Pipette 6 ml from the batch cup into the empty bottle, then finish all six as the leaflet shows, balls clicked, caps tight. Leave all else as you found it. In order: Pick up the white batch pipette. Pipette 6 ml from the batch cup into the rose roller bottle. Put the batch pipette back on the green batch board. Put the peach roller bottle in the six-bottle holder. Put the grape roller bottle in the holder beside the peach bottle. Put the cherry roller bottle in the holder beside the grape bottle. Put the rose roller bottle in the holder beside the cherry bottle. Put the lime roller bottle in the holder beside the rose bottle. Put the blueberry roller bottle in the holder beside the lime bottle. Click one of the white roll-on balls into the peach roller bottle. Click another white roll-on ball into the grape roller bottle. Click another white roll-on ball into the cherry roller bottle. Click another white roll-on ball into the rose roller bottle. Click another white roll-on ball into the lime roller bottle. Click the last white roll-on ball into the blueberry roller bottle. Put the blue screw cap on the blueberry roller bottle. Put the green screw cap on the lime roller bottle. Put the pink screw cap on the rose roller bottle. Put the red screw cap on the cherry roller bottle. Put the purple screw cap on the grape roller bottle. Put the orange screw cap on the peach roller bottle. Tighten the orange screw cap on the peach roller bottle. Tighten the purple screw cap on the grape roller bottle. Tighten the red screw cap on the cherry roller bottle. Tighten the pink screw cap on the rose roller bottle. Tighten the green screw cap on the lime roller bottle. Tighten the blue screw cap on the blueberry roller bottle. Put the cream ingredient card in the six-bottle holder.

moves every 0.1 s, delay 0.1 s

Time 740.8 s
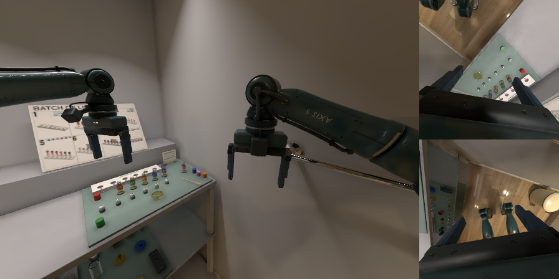C516 R533550326499600502596501471110e584525282 L427542346500600500405500530110e396504280 E517516

hold
R500498500 L500498500
R500494500e500494500 L500494500e500494500
R500487500e500487500 L500487500e500487500
R500481500e500481500 L500481500e500481500
R500476500e499477500 L500476500e501478500
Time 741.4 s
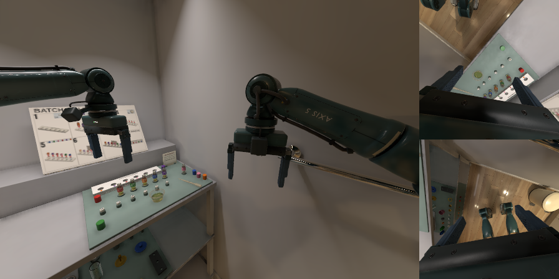C516 R532549327499600502596501471110e584526281 L427542346500600500405500530110e397504280 E517516

R500474500e499476500 L500474500e501476500
R500475500e499476500 L500475500e501477500
R500478500e500478500 L500477500e500478500
R500479500e500479500 L500479500e500479500
R500478500e500479500 L500479500e500478500
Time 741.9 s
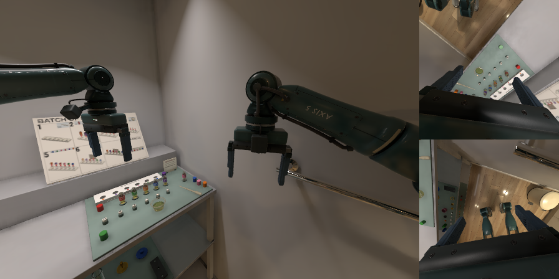C516 R532548326499600502596501471110e584525281 L427540346500600500405500530110e397504280 E517516

R500478500e500478500 L500479500e500478500
R500479500e500478500 L500478500e500478500
R500480500e501479500 L500479500e500479500
R500478500e500478500 L500478500e500479500
R500478500e500478500 L500478500e500478500
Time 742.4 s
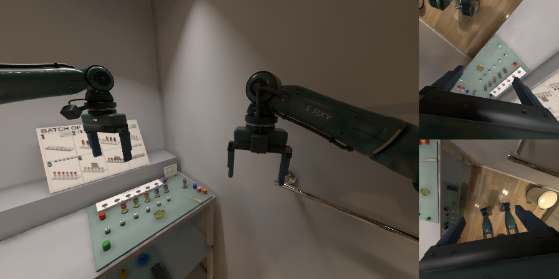C516 R532548326499600502596501471110e584525281 L427540346500600500405500531110e397504280 E517516

R500479500e500479500 L500479500e500478500
R500480500e500479500 L500480500e500479500
R500481500e501480500 L500481500e499480500
R500485500e502483501 L500486500e498482500
R500492500e502490501 L500492500e498488500
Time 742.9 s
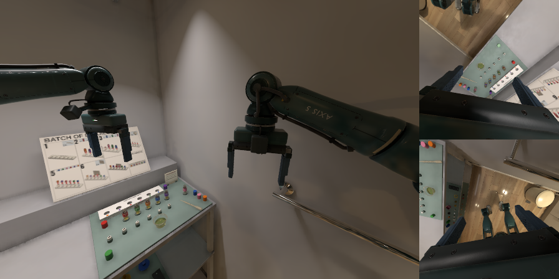C516 R532549326499600502596501471110e584525281 L427541346500600501405500531110e397504280 E517516

hold
hold
hold
hold
hold
B500500502
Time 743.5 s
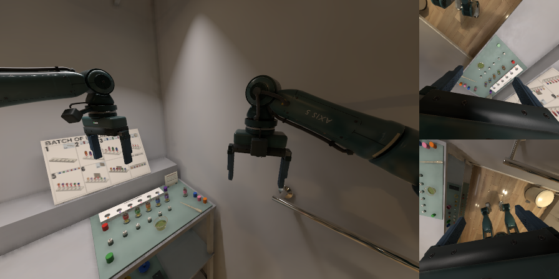C516 R532550326499600502596501471110e585525282 L427542346500600500405500530110e396504280 E517516

B500501508
B501503518
B501505528
B501506537
B501507545
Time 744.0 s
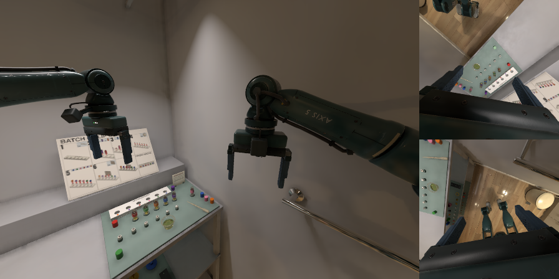C516 R532550326499600502596501471110e586525280 L427542346500600500405500530110e397504281 E517516

B501508553
B501510561
B501511567
B502512573
B502512577
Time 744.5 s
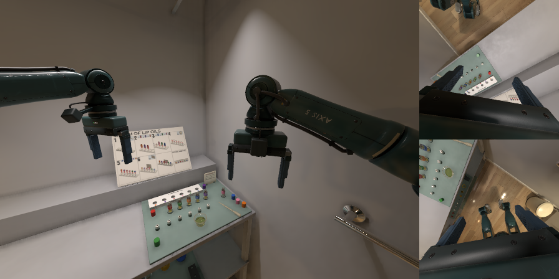C516 R532550326499600502596501471110e587525279 L427542346500600500405500530110e399504282 E517516

B502512580
B501513582
B501514584
B501514585
B502513584
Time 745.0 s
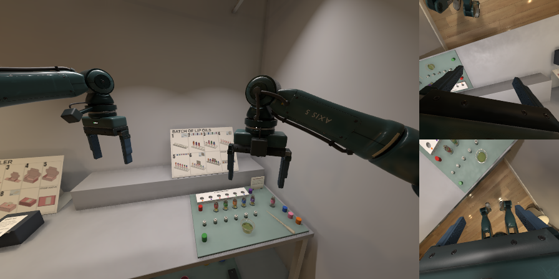C516 R532550326499600502596501471110e587525279 L427542346500600501405500530110e399504283 E517516

B502512581
B502512578
B501512574
B501511569
B501510563
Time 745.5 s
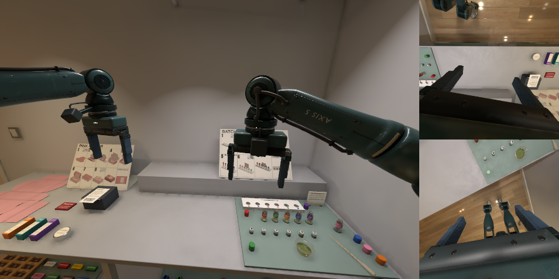C516 R532550326500600502596501471110e587525279 L427542346500600500405500530110e399504282 E517516

B501509556
B501508547
B501506539
B501504531
B501503521
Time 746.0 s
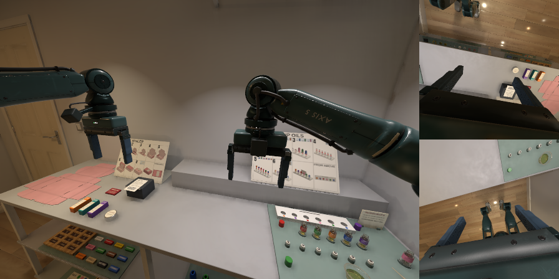C516 R533550326500600502596501471110e586525280 L427542346500600501405500530110e397504281 E517516

B501502511
hold
hold
hold
hold
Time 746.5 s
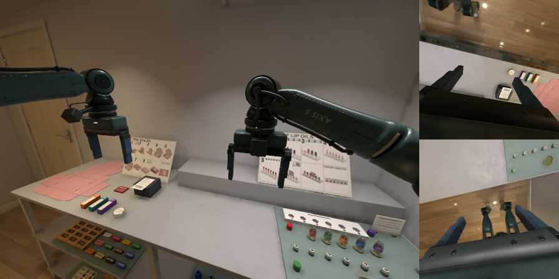C516 R532550326499600502596501471110e584525282 L427542346500600500405500530110e396504280 E517516

hold
E498501
E483507
E455518
E419532
E388545
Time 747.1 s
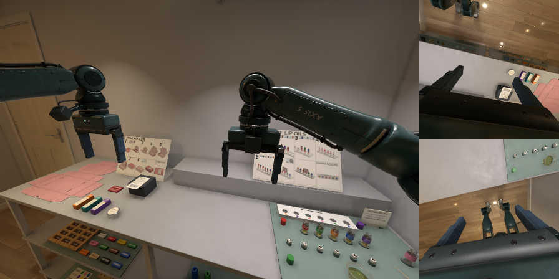C518 R526549328499600502597501476110e581525286 L420541341500600500403500525110e393503273 E514517

E367553
E361555
E371551
E395542
E430528
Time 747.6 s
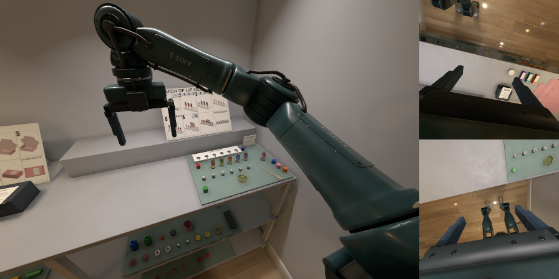C532 R459543322498600501592501540110e527518322 L366535268500600500408500461110e386497198 E477532

hold
hold
hold
hold
hold
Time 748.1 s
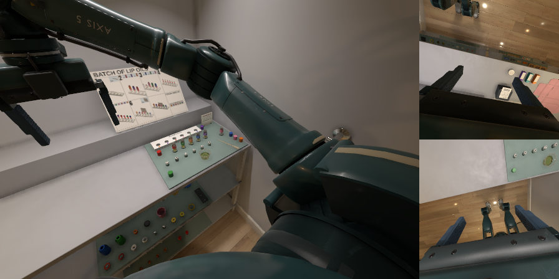C538 R437541310498600501579501561110e503516326 L360533235500600500420500440110e396494172 E463538

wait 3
R499501498498500501500
R498501496496501502500
R497501494493502504500e505501504
R497501492490502506500e509502507
R496501489487503507500e511502508
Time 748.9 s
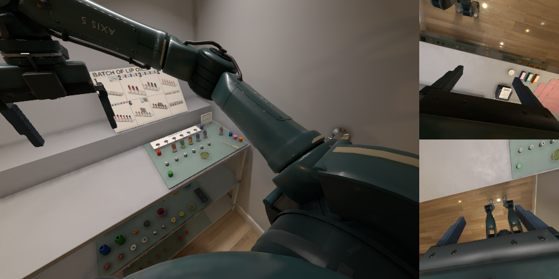C538 R436541308494600493580509559110e504516327 L360533235500600500420500440110e396494171 E463538

R495500486485504507500e513505509
R495497483482505508500e514505510
R495493481478506509500e517506511
R495489480475508510500e519507512
R495483480472510510500e522509513
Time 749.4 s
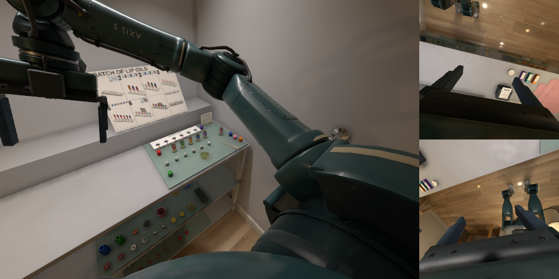C538 R433539299478590463581538545110e511518332 L360533235500600500420500440110e396494171 E463538

R495476481470512509500e523509512
R496470485467514508500e525510512
R496464490464516507500e529512512
R497458498461518506500e529511511
R498454507458519504500e532512510
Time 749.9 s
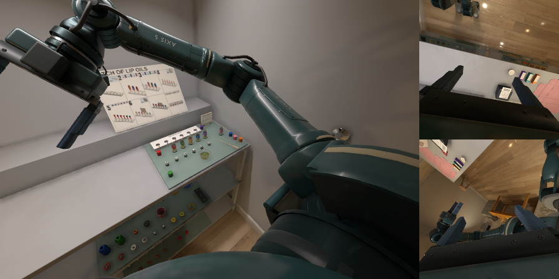C538 R431525291452552429578562493110e524523338 L360533235500600500420500440110e396494171 E463538

R499452518456520502500e534514509
R500453530454522500500e534513507
R502456542452523498500e536513505
R504464554451523496500e537513503
R506474565450524494500e537512501
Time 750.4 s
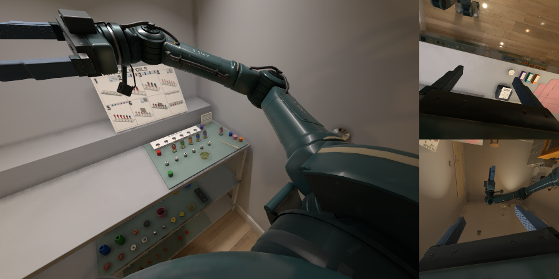C538 R431501305423493436560525424110e541529342 L360533235500600500420500440110e396494171 E463538

R509487573450524493500e538513499
R514502578449525491500e537513497
R519518579449524489500e537512495
R528533582447524488500e539509492
R540549587441525489500e543509488
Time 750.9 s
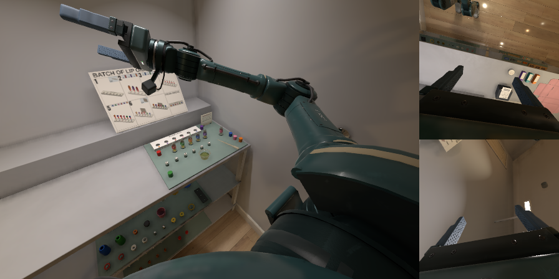C538 R438501344403474495520440422110e561536341 L360533235500600500420500440110e396494171 E463538

R555566591432527491500e545512485
R570574585429530495500
R579581569430531498500
R583582547435532501500
R583578528440532502500
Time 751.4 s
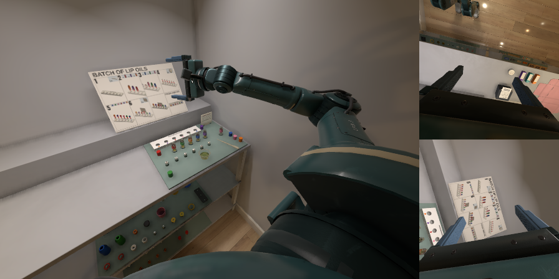C538 R471537386417519552497405530110e584540333 L360533235500600500420500440110e396494171 E463538

R581570511446531501500
R577559499453530500500
R570546489461526499500
R562535483467522498500
R554526480472519498500
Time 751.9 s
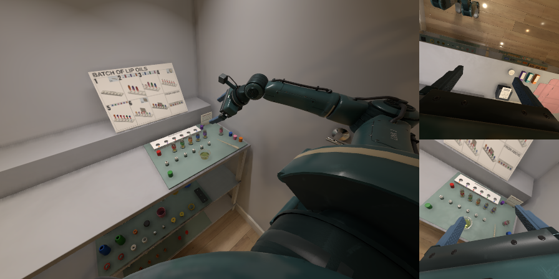C538 R512569388445566551532460586110e602539318 L360533235500600500420500440110e396494171 E463538

R546520478475517498500
R538515478479514499500
R530510480483511499500
R524507483486509499500
R518505487489507499500
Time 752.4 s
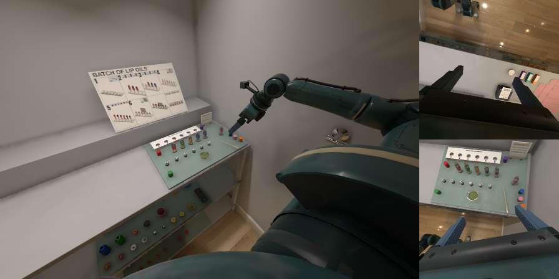C538 R533578376459585534555494583110e610537308 L360533235500600500420500440110e396494172 E463538

R511503491493504500500
R506501495497502500500
hold
hold
hold
R503508507500500500460 L502506509502512508460
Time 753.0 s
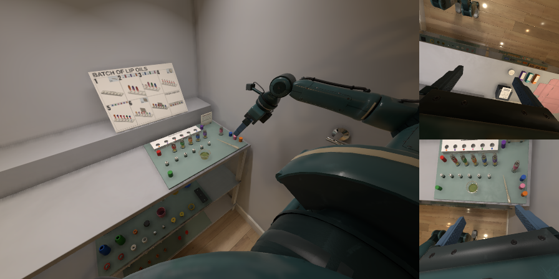C538 R537579373461587529560501580110e612536305 L360533235500600500420500440110e396494171 E463538

R508518514500500500460 L504512519504524517460
R513528520500500499460 L506513526505530522460
R516534525500500499460 L507511528506531523460
R517538526500500500460 L507511528506532523460
R516538526500500500460 L507512528506532523460
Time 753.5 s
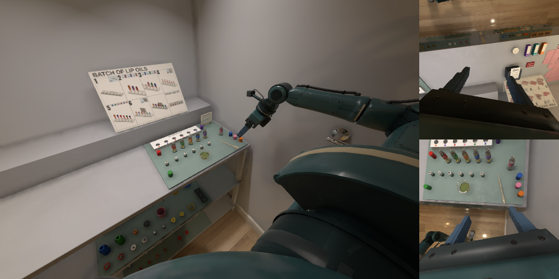C538 R542589381461588528560501580080e611536307 L362537245474596512406478474079e396497168 E463538

R512536523500500500467 L508512529506532523462
R506535520 L508513529506532523500
R502534516 L509513530506533523500
R498532512501500499500 L510512530505532523500
R496527508 L511513530504531524500
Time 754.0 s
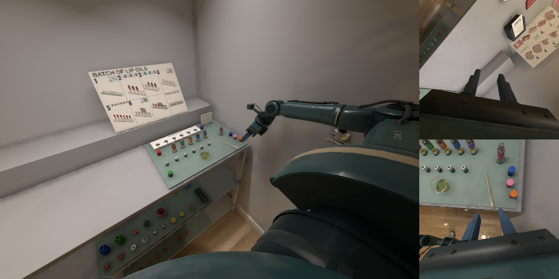C538 R547608392461588527560501580038e605540315 L367543261453577544423440522034e393505162 E463538

R495522505 L512514530504531525500
R496512503 L512514530502530526500
R497505501 L512514528501528527500e491512508
L513514528500526529500e490510512
R500501500 L514515527499524531500
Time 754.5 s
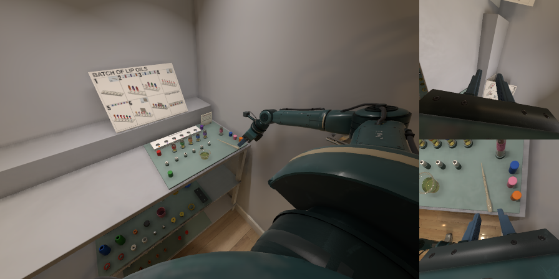C538 R545618395461588528559500580038e602543319 L375549278456552573478415548032e389512164 E463538

L514514529498522533500
L514514530498520534500
L514515530498519534500
L514515529497518535500
L513513529497517536500
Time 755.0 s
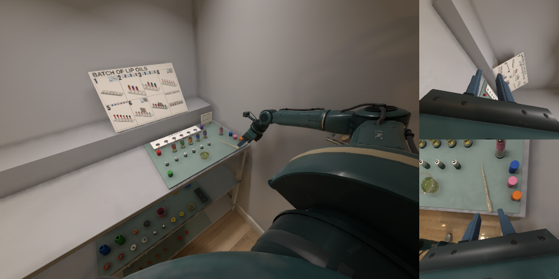C538 R545618395462588528560500580038e602543319 L385557293464531588548425546032e384513178 E463538

L513513530498518536500
L513515529498518536500
L514517528497518535500
L514516526497516532500
L513513522498513527500
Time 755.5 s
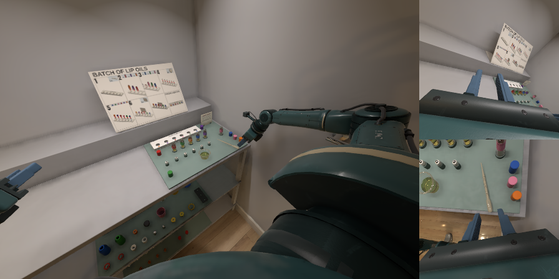C538 R545618395462588528560500580038e602543319 L393567307479517596594475525032e381515197 E463538

L508507513499508516500
hold
hold
hold
R497505503495500495487
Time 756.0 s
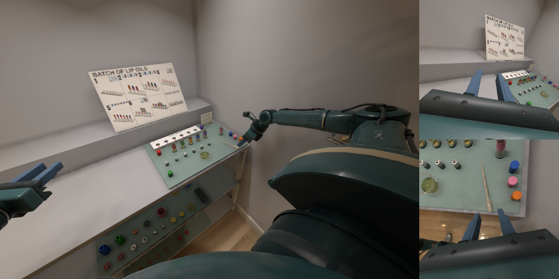C538 R545618395462588528560500580038e602543319 L397571313488514598599501512032e381515206 E463538

R494510506491500490500
R490513507490500487500
R491513507490501487500
R493513506492501489500
R495513504494501492500
